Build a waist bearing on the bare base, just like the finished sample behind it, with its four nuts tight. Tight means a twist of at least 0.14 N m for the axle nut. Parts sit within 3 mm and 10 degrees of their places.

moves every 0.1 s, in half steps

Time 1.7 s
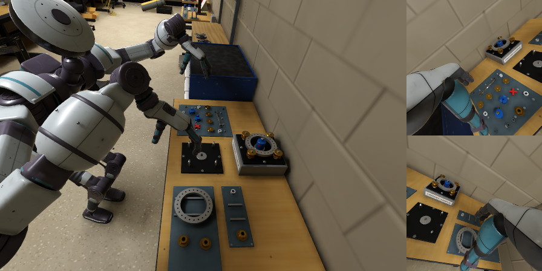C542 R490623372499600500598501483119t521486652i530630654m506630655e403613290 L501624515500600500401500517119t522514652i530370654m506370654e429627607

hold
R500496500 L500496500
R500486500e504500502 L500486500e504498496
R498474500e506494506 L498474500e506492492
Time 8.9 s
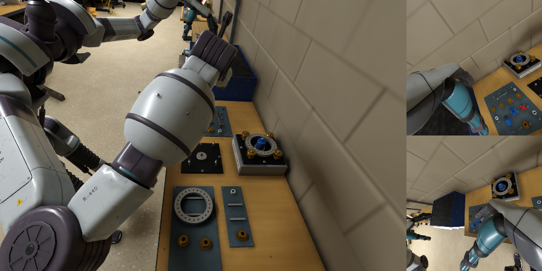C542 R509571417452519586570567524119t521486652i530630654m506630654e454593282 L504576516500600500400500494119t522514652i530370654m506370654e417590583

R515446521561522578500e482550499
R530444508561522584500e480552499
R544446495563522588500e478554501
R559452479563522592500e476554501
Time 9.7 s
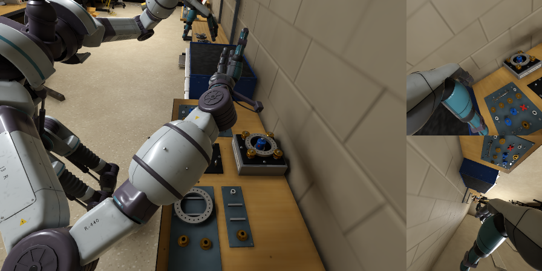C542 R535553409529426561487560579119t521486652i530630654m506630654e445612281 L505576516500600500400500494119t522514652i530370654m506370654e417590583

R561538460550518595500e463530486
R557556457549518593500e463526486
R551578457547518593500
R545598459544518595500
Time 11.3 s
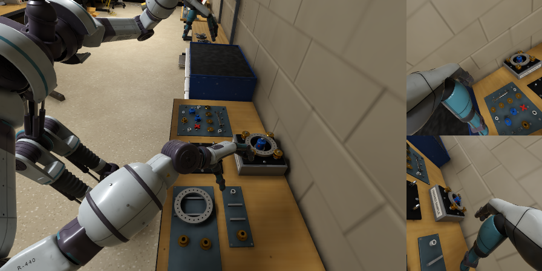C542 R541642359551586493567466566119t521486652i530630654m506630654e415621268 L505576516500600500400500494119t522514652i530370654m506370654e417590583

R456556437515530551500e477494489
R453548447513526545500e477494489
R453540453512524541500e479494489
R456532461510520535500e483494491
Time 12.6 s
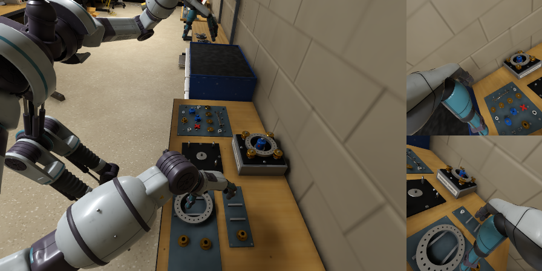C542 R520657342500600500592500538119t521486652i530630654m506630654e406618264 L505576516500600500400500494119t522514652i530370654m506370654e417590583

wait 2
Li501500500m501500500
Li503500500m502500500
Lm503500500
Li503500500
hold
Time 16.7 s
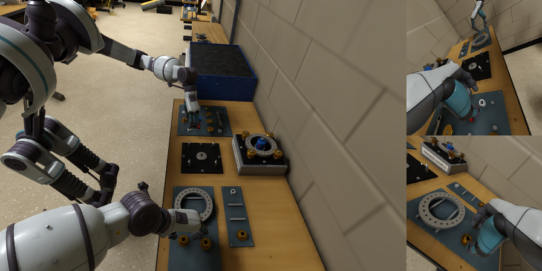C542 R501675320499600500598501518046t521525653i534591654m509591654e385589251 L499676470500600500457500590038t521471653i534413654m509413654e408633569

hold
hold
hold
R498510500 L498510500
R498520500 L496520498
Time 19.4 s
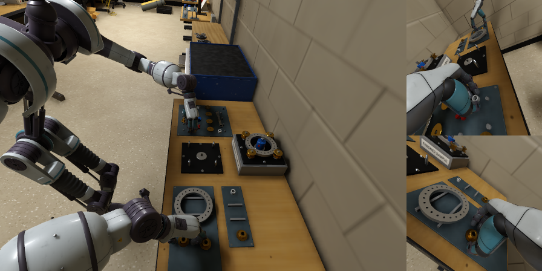C542 R501684319498600500598502518046t521525653i534591654m509591654e384599253 L499686470500600500457500590014t521461653i534426655m509426654e405636568

Lt500501500i500499500m500504500
Li500499500m500504500
Lm500505500
Lt500496499i500503499m500500499
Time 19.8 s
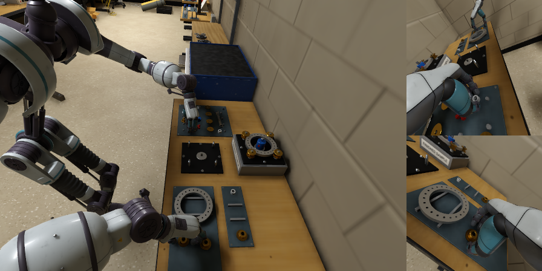C542 R501684319498600500598502518046t521525653i534591654m509591654e384599253 L499686470500600500457500590013t521462653i534425655m509431655e405636568

Lt500492499i499505499m500501499
L500498500t500493499i499504499m500499499
L500488498t501495499
L500474492t501495499i499504499m500501500
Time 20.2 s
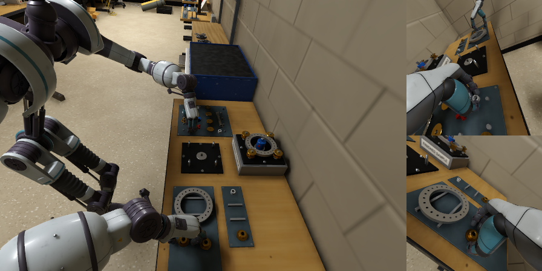C542 R501684319498600500598502518046t521525653i534591654m509591654e384599253 L499685470500600500457500590011t521459653i533426655m509430654e406636568

L500460466502506500500t502493498i499505498m500502499
L502452436502514500500
L506448404500522500500t502492498m500502499
L509448388500524500500i499506499
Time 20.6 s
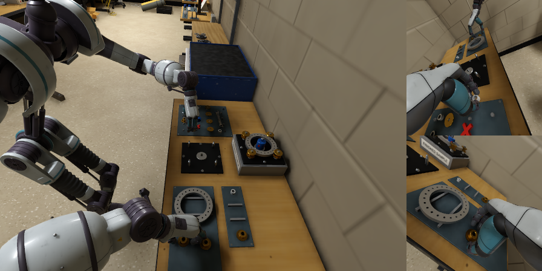C542 R501684319498600499598502518046t521525653i534591654m509591654e384599253 L499676458500600500465500594010t521459653i533426654m509431653e415638562

L507456386500524500500m500502499
L504466398500522500500i499506498
L502488428500516502500t501491498i499507498m500503499
L502506460500510502500
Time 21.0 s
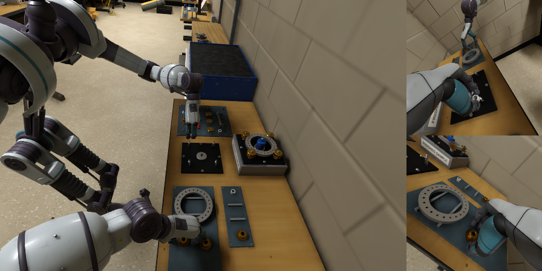C542 R501684319498600499598502517046t521525653i534591654m509591654e384599253 L500669437500600501479499598009t521459653i533426655m509431653e431642548

L501516484498504500500t501490497i499507498
L498516496
L498512500t502490497
Li499508497m500503498
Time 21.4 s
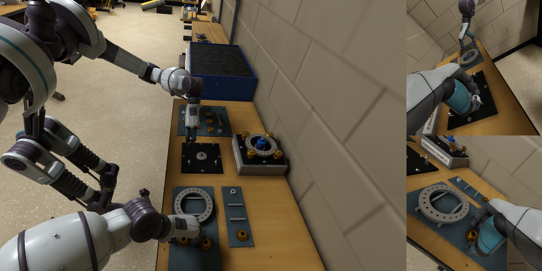C542 R501684319498600500598502518046t521525653i534591654m509591654e384599253 L500672435500600500481500598009t521458653i534426655m509431654e431643546

hold
hold
L502502502498500504500
L504504504496500508500
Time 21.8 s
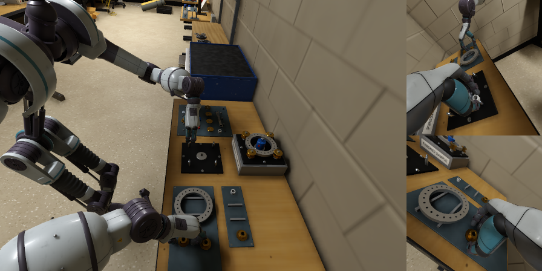C542 R501684319498600500598502518046t521525653i534591654m509591654e384599253 L500672435499600500481500598009t521458653i534427655m509431653e431644546

L504510502
L502514500
L500522500
L500530500
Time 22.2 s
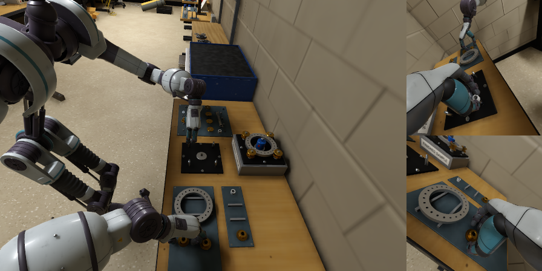C542 R501684319498600500598502518046t521525653i534591654m509591654e384599253 L501675436496600498481501598009t521458653i534427655m509431653e430644546

L500538500
L500538500
L500532500
L500526500
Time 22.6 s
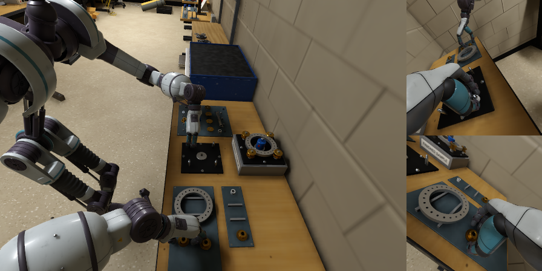C542 R501684319498600500598502518046t521525653i534591654m509591654e384599253 L501682436496600498481501598009t521458653i534427655m509431653e428647545

L500518500
L500510500
hold
Lt503489497m499502499
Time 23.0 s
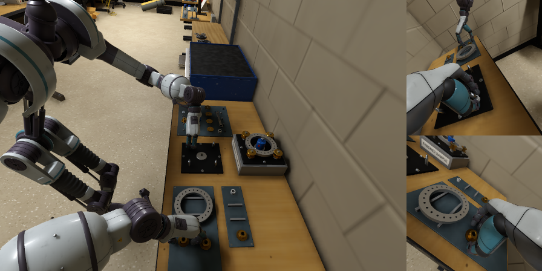C542 R501684319498600500598502518046t521525653i534591654m509591654e384599253 L501685436496600498481501598009t521458653i534427655m509431653e427647545

hold
hold
Rt500503500i500497500m500497500 Lt501495499i499504499m500501500
Rt500505500i500496500m500496500 Lt500501500i500501500m501500500
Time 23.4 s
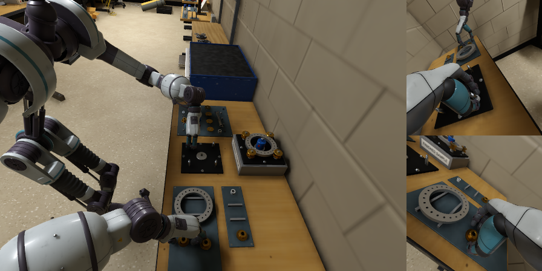C542 R501684319498600500598502518045t521525653i534591654m509591654e384599253 L501685436496600498481501598009t521458653i534426655m508432653e427647545

Ri500496500 Li500499500m501499500
Rt500504500i500496500m500496500 Lt500501500
Rt500503500i500496500m500496500 Lt500501500i500499500m500498500
Rt500503500i500496500m500496500 Lt500502500i500499500m500498500
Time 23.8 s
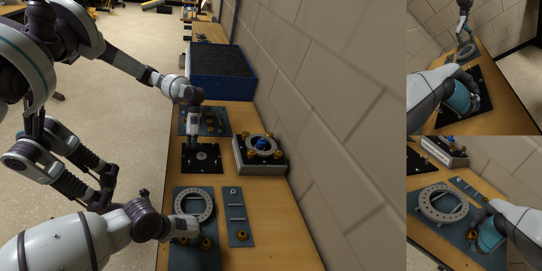C542 R501684319498600500598502518035t522531653i534585654m509586654e384599253 L501685436496600498481501598011t521460653i535425655m509430653e427647545

Rt500503500i500496500m500496500 Lt500506500i500495499m500493500
Rt500503500i500496500m500496500 Lt500511500i499491499m500486501
Rt500503500i500496500m500496500 Lt500515500i499489500m500485501
Rt500504500i500496500m500496500 Lt500515500m500489501
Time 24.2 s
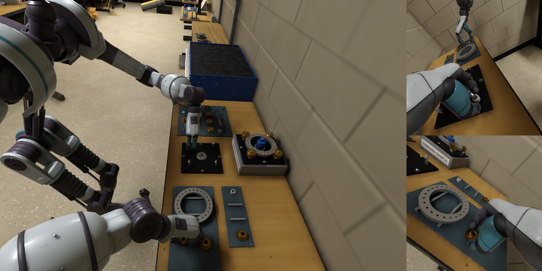C542 R501684319498600500598502518026t522534653i534581654m509581654e384599253 L501685436496600498481501598031t521468653i534416654m509418654e427647545

Ri500496500m500496500 Lt501512500
Rt500504500i500496500m500496500
Rt500504500i500495500m500496500 Lt500498501
Rt500499500i500501500m500496500 Lt500493501
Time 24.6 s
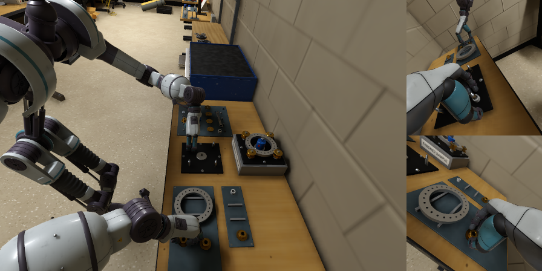C542 R501684319498600500598502518020t522537653i534577655m509576654e384599253 L501685436496600498481501598046t522479653i534413655m509413654e427648545

Rt500502500i500499500m501500500 Lm500499501
Rt500507498i499497499m500499499
Rt500510498i499495499m500498499
Rt500507498i499497499m500498499 Lt500497499
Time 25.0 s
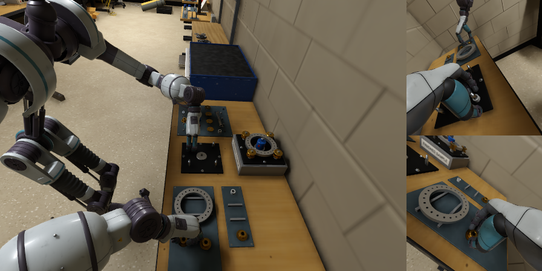C542 R501684319498600500598502518019t521538653i534577655m509576654e384599253 L501685436496600498481501598041t522474654i534413655m509413655e427647545

R500494500t501507498i499496499m500497499 L502492500t499496499
R500482500 L502480500
R501464516 L504454502
R499446542 L510426509t501500500
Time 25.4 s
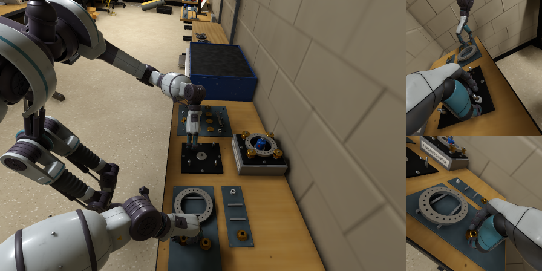C542 R501681320498600500598502517018t522538653i533577655m509576654e384597252 L501680436496600498481501598037t521471653i534413655m509412655e429646546

R500440572t501508498m500496498 L534424530502496500500t500501500
R498450600t501509498i500495498 L569450558502494498500
R499466618t501510497i499494498m500495498 L595482580502492498500
R502474628500498500500t501511497 L607498589502490498500
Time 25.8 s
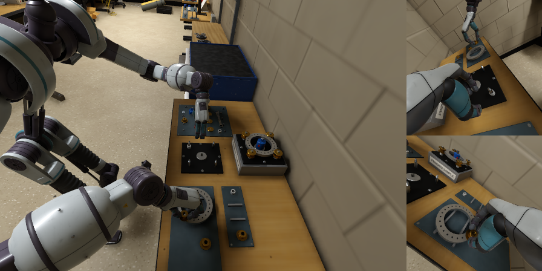C542 R500671339498600500598502517018t522538653i534576654m509576654e389612258 L513669446498600499478500597038t521471653i534413655m509412655e434640548

R502480632 L611502591502490498500
R498484634 L609508589502490498500
R498484634 L599514582502490496500
R498486632 L580522567502492496500e518484497
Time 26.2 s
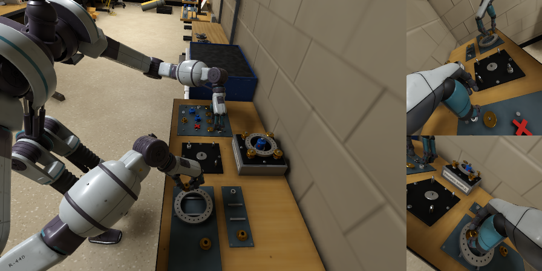C542 R500667366498600500598502518017t522538653i533576654m509576654e404637274 L535671464498600500471499596038t521471653i534413655m509412655e439635548

R498486634 L555526547
R498488632 L529528524500498496500
R498490632 L508522504
R498492632e581552615 L500512498
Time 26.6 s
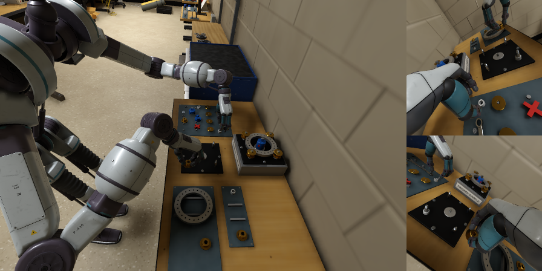C542 R500665393498600500598502518017t522538653i533576654m509576654e422653296 L543676471499600500469500595038t521471653i534413655m509412655e440635547

R498494634e575542617
R498498634e567538620
R498504628e557534618 L498502500
R499508616
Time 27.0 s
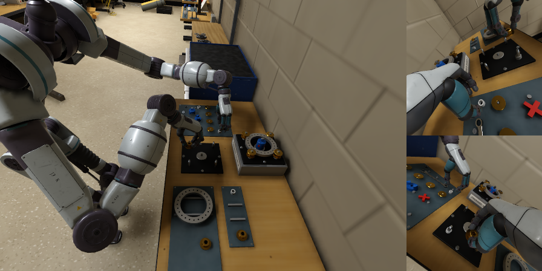C542 R500665420498600500598502518017t522538653i533576654m509576654e436661321 L543677471500600500469500595038t521471653i534413655m509412655e440635547

R499512590
R499520556
R498524526
R500524506
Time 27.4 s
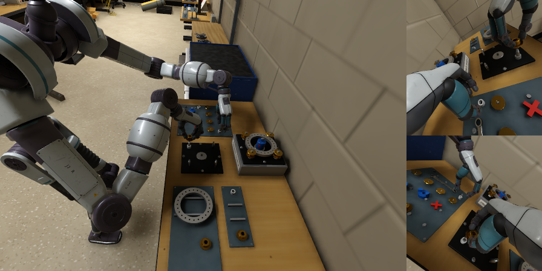C542 R499669434498600499598502518017t522538653i533576654m509576654e439665333 L543677471500600500469500595038t521471653i534413655m509412655e440635547

R500516500
R500508500
hold
hold
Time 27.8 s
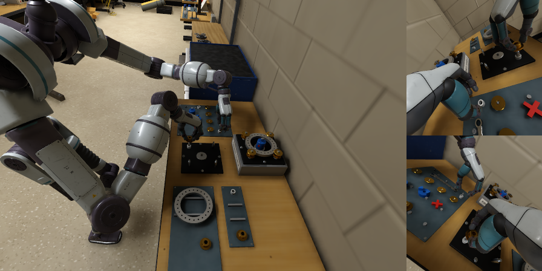C542 R499671434498600500598502518017t522538653i533576654m509576654e438665333 L543677470500600500469500595038t521471653i534413655m509412655e440635547

hold
R498502498502498498500 L500510500
R496504498502498496500 L498520502
R496510500 L498530502502500502500
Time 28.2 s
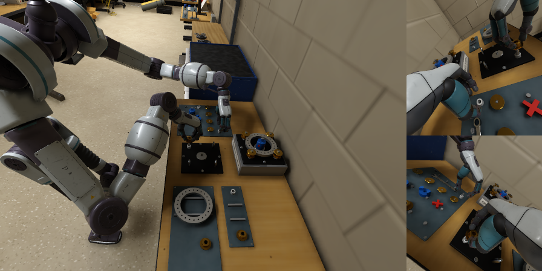C542 R499671434500600501598500519017t522538653i533576654m509576654e437666331 L542679471500600500469500595038t521471653i534413655m509412655e439636547

R498514502 L500532500
R500520500 L500530500
R502520500 L500524500
R502518500 L500514500
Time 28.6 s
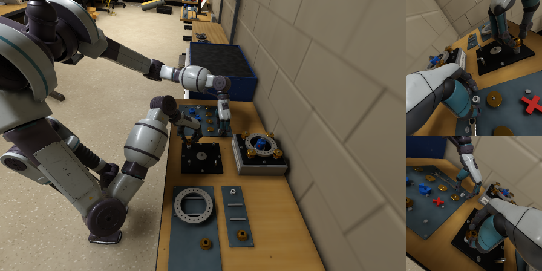C542 R499675434500600501598500519017t522538653i533576654m509576654e435667331 L542685471499600501469499595038t521471653i534413655m509412655e439638545

R500518500m499494498e494500492 L500508500
R500520500
R500520500
R500516500
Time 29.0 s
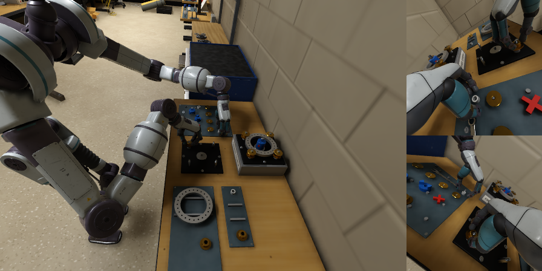C542 R499679434500600501598500519017t522538653i533576654m508575654e433667330 L542686471499600501469499595038t521471653i534413655m509412655e438638545

R500510500
R500504500 L500500500
hold
hold
Rt501505499i500497499m500497499 Lt500497500i500504500m500505499
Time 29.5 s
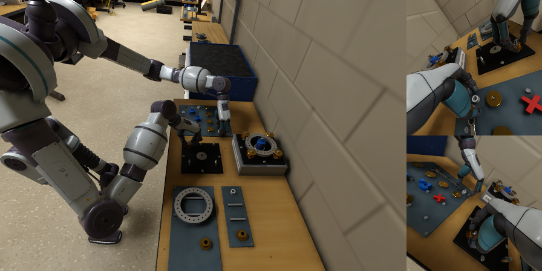C542 R499680434500600501598500519017t522538653i533576654m508575654e433667329 L542686471499600501469499595038t521471653i534413655m509412655e438638545

Rt499500500i500499500m500499500 Lt500496500i500505500m500506499
Rt500499500i500501500m500501500 Li500505500m500506500
Lt500496500i500505500m500505500
Rt500499500i500502500m500501500 Lt500497500i500505500m500505500
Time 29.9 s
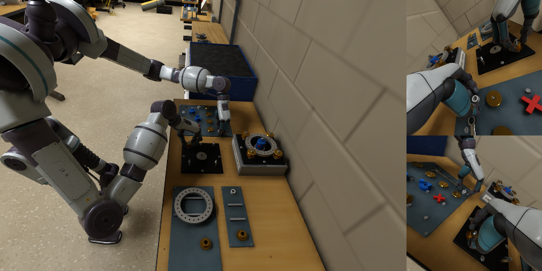C542 R499680434500600501598500519020t522536653i534578655m508577654e433667329 L542686471499600501469499595027t521467653i534419655m509420655e438638545

Rm500502500 Lt500497500i500505500m500505500
Rt500495500i500506500m500506500 Lt500497500i500506500m500505500
Rt500491500i500509500m500511500 Lt500496500i500506500m500505500
Rt500492500m500509500 Lt500496500i500506500m500505500
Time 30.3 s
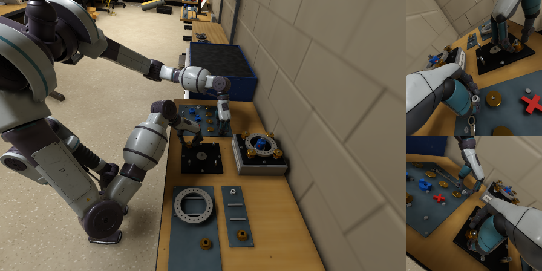C542 R499680434500600501598500519034t521530653i534585655m509584654e433667329 L542686471499600501469499595017t521463653i534426655m509426654e438638545

Rt500496500 Lt500496500i500506500m500505500
Lt500496500i500506500m500505500
Lt499500500i500502500m500501500
Lt500495499i499502499m500502499
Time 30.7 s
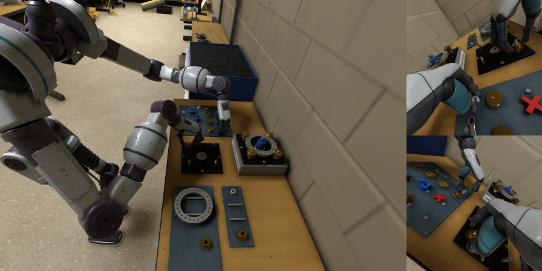C542 R499680434500600501598500519039t521528653i534587655m509587654e433667329 L542686471499600501469499595012t521462654i534430655m509429655e439638545

Lt501490497i499503498m499503498
Lt502487496i499505497m499505497
hold
R500492500 L500494500t501489497i499507498m500506497
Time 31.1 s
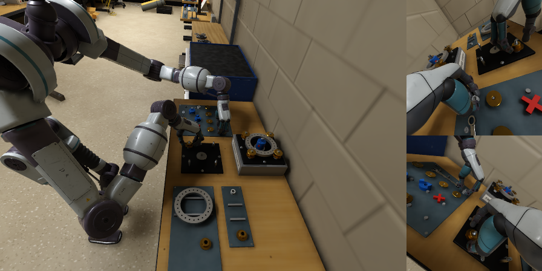C542 R499680434500600501598500519039t521528653i534587655m509588654e433667329 L542686471499600501469499595009t522459652i534430654m509429654e439638545

R500480500 L500482500m500506498
R509464488500496500500 L495468486500488500500
R524450467500486500500 L488460463500466500500
R546450441500474500500 L478458439500446500500e474530494
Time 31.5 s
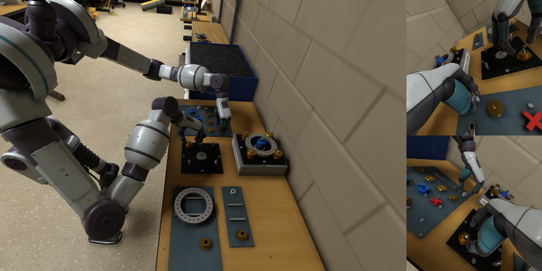C542 R502672430500600500597500525039t521528653i534587655m509588654e435665327 L541679466499600501455499589009t522460653i534431655m509429655e438637546

R565464418500462500500 L473458422500430500500e467572456
R578478402500456502500 L469464412500422500500e470586432
R584484395502452502500 L471466410500416498500e487574423
R585488393502452500500 L473468414502418498500
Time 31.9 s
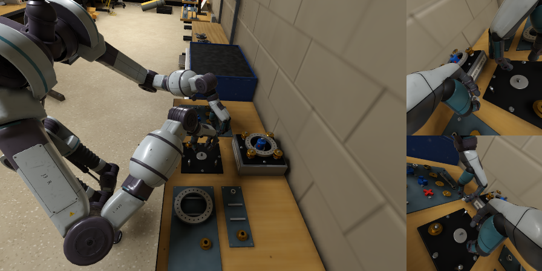C542 R518668411499600500584501554039t521528653i534587655m509588654e439651308 L535671449499600500414499552009t522460653i534431655m509429655e433651536

R585492393502452500500 L473474420502426500500
R587498393502452500500 L478484435502442498500
R589506393502450500500 L487502457502462498500
R587514393500452500500 L493518480502480500500
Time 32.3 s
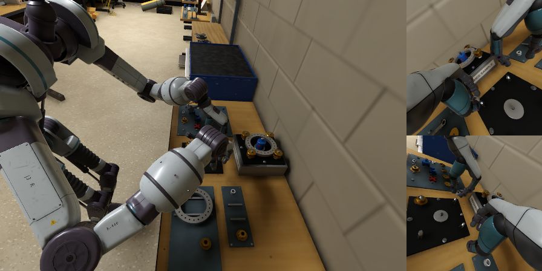C542 R535668389499600500560501580039t521528653i534587655m509588654e440638294 L531669438500600500402500517009t522460653i534431655m509429655e434660521

R584518395500454502500 L498522494
R576522406500458502500 L498518498502498500500
R560528427500466500500
R541532452500478500500
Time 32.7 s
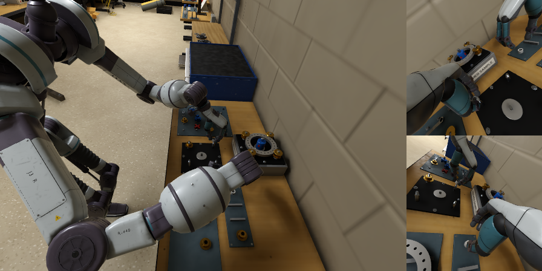C542 R549673372499600500536500593039t521528653i534587655m509588654e446632294 L531672437499600501401499515009t522460653i534431655m509429655e433661519

R517530477498490500500
R504520494
R500510500
R500502500500500500500
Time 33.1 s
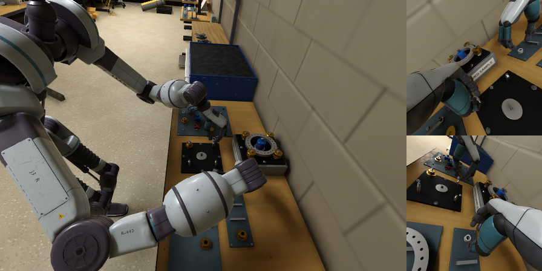C542 R550677370499600500534501594039t521528653i534587655m509588654e447632296 L531672437499600501401499516009t522460653i534431655m509429655e433661519

hold
hold
R500510500 L502502500
R500522500 L502504500498502498500
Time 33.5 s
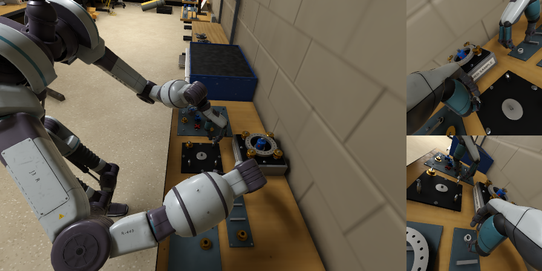C542 R550678370498600500533501594039t521528653i534587655m509588654e447633296 L531672437500600501401499516009t522460653i534431655m509429655e433661519

R498532500 L500510498
R498534500 L500514500
R500530500 L500522500
R500524500 L500530500
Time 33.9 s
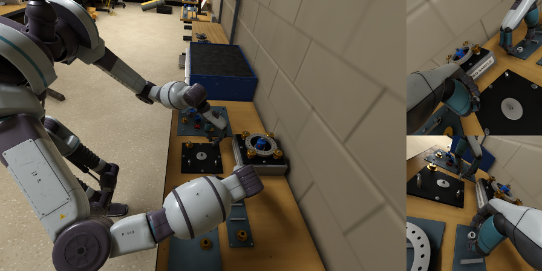C542 R550684370498600500533501594039t521528653i534587655m509588654e446635297 L531676437500600500401500517009t522460653i534431655m509429655e432662519

R500514500 L500538500
R500508502 L500538500
L500532500
R500502500 L500526500
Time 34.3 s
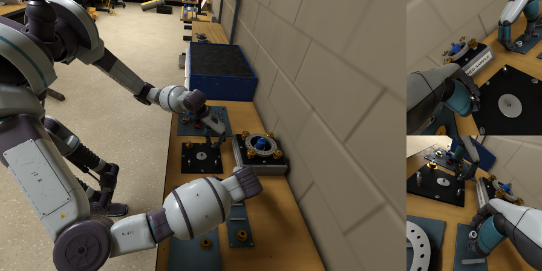C542 R550686370498600500534501594039t521528653i534587655m509588654e446636298 L531683437500600500401500517009t522460653i534431655m509430654e429664519

L500518500
L500510500
hold
hold
Rt500502500i500498500m501499500 Lt500492498i499505498m500504498
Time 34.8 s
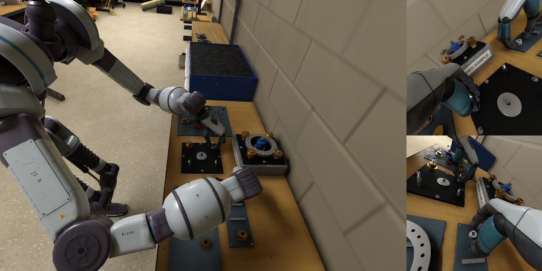C542 R550686370498600500533501594039t521528653i534587655m509588654e445636298 L531684437500600500401500517009t522460653i534431655m509430654e428665519

Rt500505500i500495500m501496500 Lt500497499i499502499m500502499
Lt500501500i500499500m500499500
Rt500504500i500494500m500495500
Rt500504500i500494500m500495500 Li500499500m500499500
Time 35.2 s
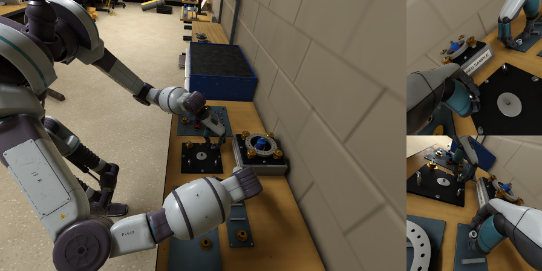C542 R550686370498600500533501594030t522533653i534582655m509583654e445636298 L531684437500600500401500517012t521462653i534430655m509429655e428665519

Ri500494500m500495500 Lt500501500i500499500m500499500
Rt500504500i500494500m500495500 Lt500503500i500497500m500497500
Rt500504500i500494500m500495500 Lt500507500i500490500m500490500
Rt500504500i500494500m500495500 Lt500510500i499485500m500486500
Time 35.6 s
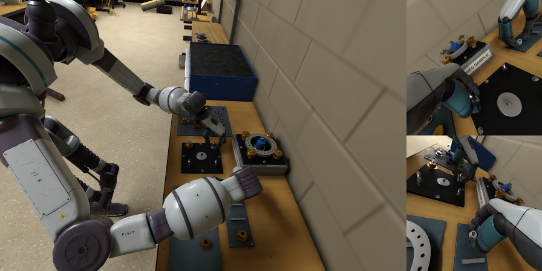C542 R550686370498600500533501594020t522537653i534575655m509577654e445636298 L531684437500600500401500517019t521465653i534426655m509425654e428665519

Rt500504500i500494500m500495500 Lt500511500i499485500m500486500
Rt500504500i500494500m500495500 Lt500511500i500488500m500489500
Rt499500500i500493499m500495500 Lt500506500
Rt500503499i499498499m500499499 Lt500502500i500497500
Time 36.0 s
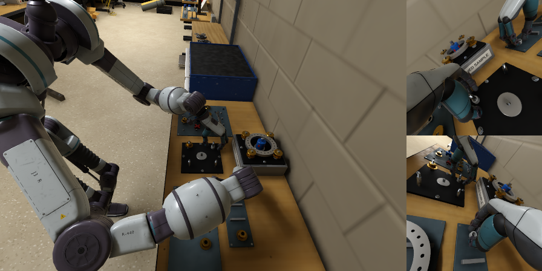C542 R550686370498600500534501594012t522538654i534569655m509572655e445636298 L531684437500600500401500517047t521477653i534410655m509410655e428665519

Rt500508497i499497498m499498498 Lt500499500
Rt501513496i499497498m499497498 Lt500498500
Rt501513497i499495498
R500498500t502511497m500495498 L500496500
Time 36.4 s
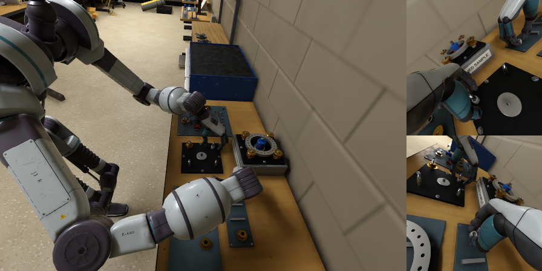C542 R550686370498600500533501594010t521541652i534570655m509573654e445636298 L531684437500600500401500517046t521476653i534409655m509409655e428665519

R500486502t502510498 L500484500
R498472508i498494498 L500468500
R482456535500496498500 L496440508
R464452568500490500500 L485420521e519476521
